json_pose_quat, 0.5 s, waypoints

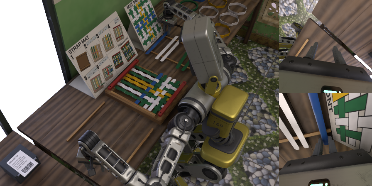R 545 -494 23, 0 0 -100, 100 3 0, 18. L 257 537 106, 0 0 -100, 88 48 0, 50. Base. Camera -202 878 1206, 38 -53 -76, -82 -58 0
{"right": {"position": [0.545, -0.494, 0.023], "rotation": [0.001, -0.698, -0.716, -0.001], "gripper": 0.018}, "left": {"position": [0.257, 0.537, 0.106], "rotation": [0.001, 0.508, 0.861, -0.002], "gripper": 0.050}, "base": [0.000, 0.000, 0.000]}

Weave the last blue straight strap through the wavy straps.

{"right": {"position": [0.505, -0.472, 0.053], "gripper": 0.014}}
